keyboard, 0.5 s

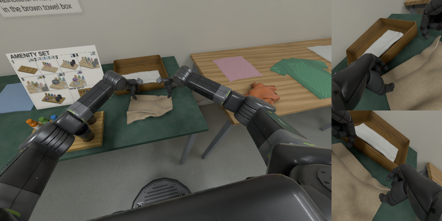R 11 548 544, -12 99 -4, -29 1 96, 27, tips 15 18 124, 15 76 125, 6 44 74, -10 40 66, -22 39 60. L -173 545 530, 12 99 1, -7 2 -100, 26, tips 15 -18 124, 15 -76 125, 6 -44 75, -10 -40 66, -21 -39 59. Base. Head -12 52. Camera 596, 0 80 60, 100 0 0

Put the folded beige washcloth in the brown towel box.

R> d1 f19 w1 L> a1 f22 w2
